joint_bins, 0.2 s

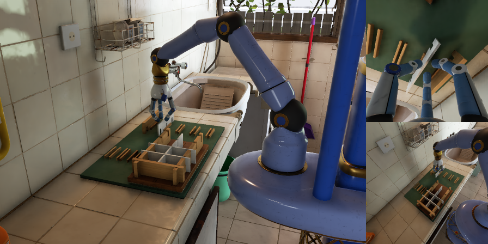R joints 20 35 4 85 -3 60 -15, 558 -156 73, 0 0 -100, 100 0 0, 24, tips 0 -19 146, 17 10 147, -17 10 146. Torso joints 523. Base. Camera 46 1035 592, 31 -87 -38, -94 -33 0

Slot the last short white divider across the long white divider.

128 130 128 131 128 123 128 30 128 130 128 126 127 128 130 126 128 128 128 128 128
